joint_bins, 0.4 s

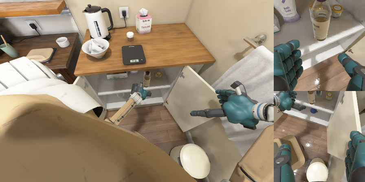R joints 18 11 122 40 -112 55, 476 -129 928, 27 45 -85, 89 -46 3, 156, tips 0 -96 181, 43 93 184, 14 93 184, -14 93 184, -43 93 184. L joints -8 -2 87 -24 -36 121, 501 310 629, 68 25 -69, 34 -94 0, 104, tips 0 67 180, 43 -63 184, 14 -63 184, -14 -63 184, -43 -63 184. Torso joints 517. Camera 78 43 1402, 43 33 -84, 61 -79 0

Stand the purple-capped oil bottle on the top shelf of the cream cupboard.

128 128 128 128 128 128 255 128 128 128 128 128 128 128 128 128 128 128 128 128 128 128 127 128 129 128 128 128 169 128 128 128 128 128 128 128 128 128 128 128 128 128 128 128 128
